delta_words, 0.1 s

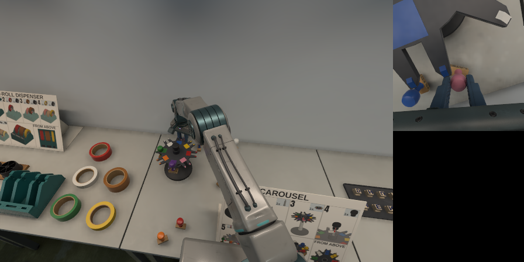R -71 750 673, 0 100 0, -91 0 41, 26. Base. Camera 812, 0 71 70, 100 0 0

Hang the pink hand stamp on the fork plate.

R up 10 close 25 B500500500
